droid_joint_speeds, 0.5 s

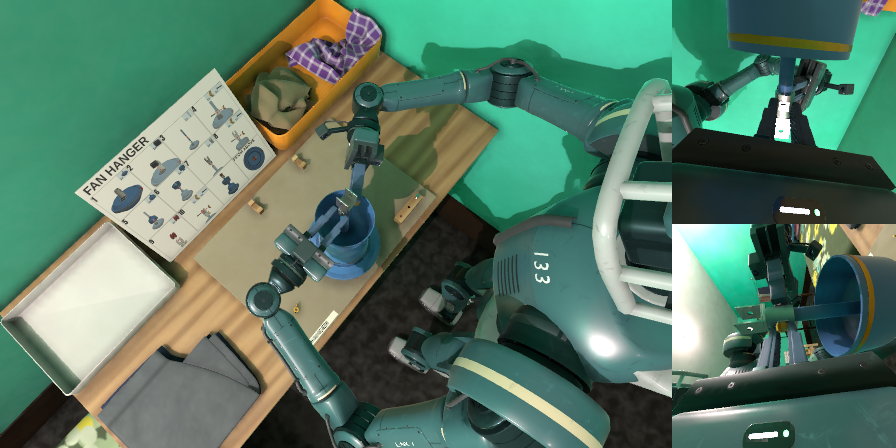R joints 55 26 -66 79 143 -72 -6, 414 39 326, -46 88 -9, 17 -1 -99, 12. L joints 19 31 -17 97 123 -77 97, 418 94 326, -9 -100 0, 99 -9 14, 18. Torso joints 506. Base. Camera 280 296 1059, 17 -25 -95, -82 -58 0

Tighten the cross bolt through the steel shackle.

[0.00, 0.00, 0.00, 0.00, 0.00, 0.00, 0.00, 1.00, 0.00, 0.00, 0.00, 0.00, 0.00, 0.00, 0.02, 1.00, 0.000, 0.000, 0.000, 0.000]
